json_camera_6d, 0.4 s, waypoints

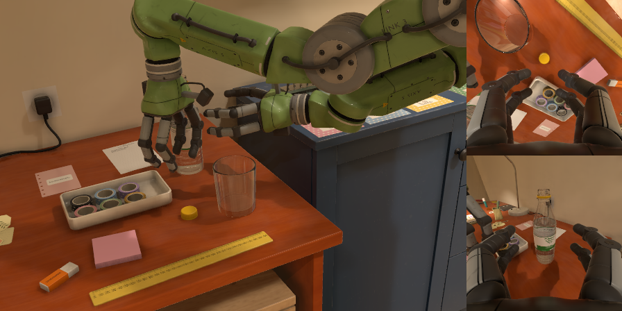R -22 -89 1084, -93 0 37, 34 -44 83, 92, tips 18 -54 147, 18 54 146, -18 54 146, -18 -54 146. L -105 0 963, 6 90 44, -52 40 -75, 42, tips 18 29 146, 18 -29 147, -18 -29 147, -18 29 147. Camera 546, -6 -89 -44
{"right": {"position": [-0.022, -0.089, 1.084], "rotation": [-0.159, -0.899, -0.409, 0.335, -0.439, 0.834], "gripper": 0.092, "thumb": [0.018, -0.054, 0.147], "index": [0.018, 0.054, 0.146], "middle": [-0.018, 0.054, 0.146], "ring": [-0.018, -0.054, 0.146]}, "left": {"position": [-0.105, 0.000, 0.963], "rotation": [0.849, 0.186, -0.495, -0.525, 0.404, -0.749], "gripper": 0.042, "thumb": [0.018, 0.029, 0.146], "index": [0.018, -0.029, 0.147], "middle": [-0.018, -0.029, 0.147], "ring": [-0.018, 0.029, 0.147]}}

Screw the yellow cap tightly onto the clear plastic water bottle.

{"right": {"position": [-0.100, -0.090, 1.117], "rotation": [-0.159, -0.899, -0.409, 0.335, -0.439, 0.834], "gripper": 0.093, "thumb": [0.018, -0.054, 0.147], "index": [0.018, 0.055, 0.147], "middle": [-0.018, 0.055, 0.147], "ring": [-0.018, -0.055, 0.147]}, "left": {"position": [-0.099, 0.097, 1.012], "rotation": [0.830, 0.205, -0.519, -0.555, 0.396, -0.731], "gripper": 0.042, "thumb": [0.018, 0.029, 0.146], "index": [0.018, -0.029, 0.147], "middle": [-0.018, -0.029, 0.147], "ring": [-0.018, 0.029, 0.147]}}
